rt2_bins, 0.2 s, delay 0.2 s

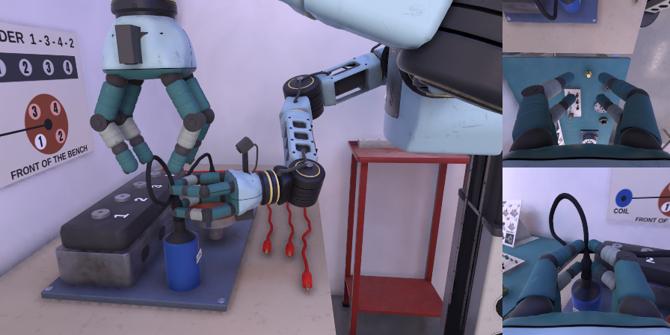R 455 273 166, 84 54 1, 54 -84 0, 3, tips 18 -9 132, 19 10 132, -19 13 130, -19 -13 130. L 389 432 281, 0 0 -100, -99 -13 0, 32, tips 19 24 131, 19 -24 131, -19 -24 131, -19 24 131. Base. Camera 201 746 366, 26 -93 -28, -96 -26 -2

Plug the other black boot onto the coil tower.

0 127 128 126 128 128 128 255 128 128 128 128 128 128 128 128 128 128 128 128 128 128 128 128 128 128 181 128 128 128 128 128 128 128 128 128 128 128 128 128 128 128
